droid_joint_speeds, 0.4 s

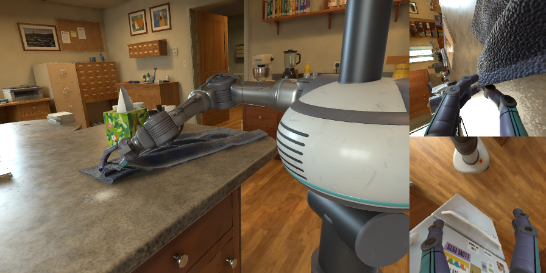R joints 149 -8 57 82 -22 -75 -30, 270 55 1098, 0 0 -100, 0 100 0, 83, tips 0 -50 96, 8 49 97, -8 49 97. L joints 84 128 -69 97 152 -55 -94, -461 264 973, -84 20 -50, 47 -21 -86, 0, tips 0 7 98, 8 -4 99, -8 -1 97. Torso joints 328. Camera -282 -329 1197, 11 95 -28, 99 -13 -5

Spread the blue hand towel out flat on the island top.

[0.00, 0.00, 0.00, 0.00, 0.00, 0.00, 0.00, 0.00, 0.000, 0.000, 0.000, 0.000, 0.000, 0.000, 0.000, 0.000, 0.000, 0.00, 0.19, 0.05, -0.43, -0.28, 0.73, 0.46, 0.99, 0.000, 0.000, 0.000, 0.000, 0.000, 0.000, 0.000, 0.000, 0.000, 0.000]
